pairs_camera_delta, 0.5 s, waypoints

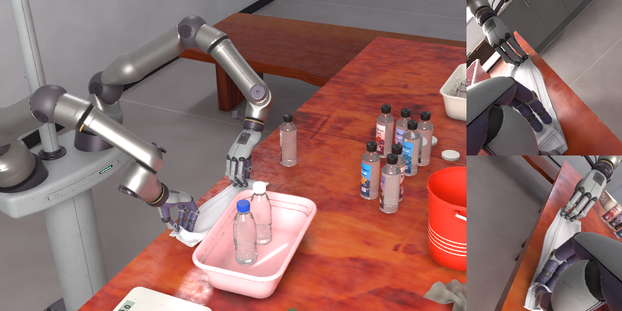R -151 199 1853, 12 88 46, 61 -43 66, 1, tips 19 49 131, 24 66 135, 5 67 135, -14 71 134. L 26 70 2057, 12 89 43, 57 -42 71, 36, tips 17 -25 136, 25 -78 137, 5 -76 137, -14 -77 133. Camera 1096, -6 -87 -49

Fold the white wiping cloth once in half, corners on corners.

R: position x=-1 y=+3 z=+1 rotation rx=-0.2 ry=-0.2 rz=+0.2 grip=+11 thumb thumb_x=-2 thumb_y=-11 thumb_z=+5 index index_x=+0 index_y=+2 index_z=+2 middle middle_x=+0 middle_y=+1 middle_z=+3 ring ring_x=+0 ring_y=-5 ring_z=+0 | L: position x=+0 y=+4 z=+3 rotation rx=+0.6 ry=+0.2 rz=-0.2 grip=-29 thumb thumb_x=+1 thumb_y=-16 thumb_z=-3 index index_x=-1 index_y=+11 index_z=-1 middle middle_x=+0 middle_y=+11 middle_z=-2 ring ring_x=+0 ring_y=+9 ring_z=+0
